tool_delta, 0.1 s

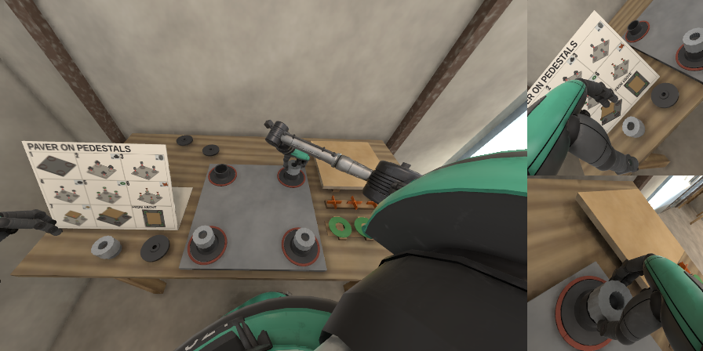R 141 517 519, 0 100 0, 92 0 40, 50, tips 16 14 124, 24 79 125, 6 79 125, -10 43 56, -22 42 51. L -438 354 110, 0 100 0, -29 0 -96, 84, tips 15 2 124, 23 -96 126, 6 -96 125, -10 -40 66, -21 -39 59. Base. Head -28 45. Camera 586, 2 74 67, 100 -3 0

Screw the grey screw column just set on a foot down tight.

R499500502500499500488t500499500i500500500m500500500r500499500l500500500 L500500500500500500501t500500500i500500500m500500500r500500500l500500500 B500500500
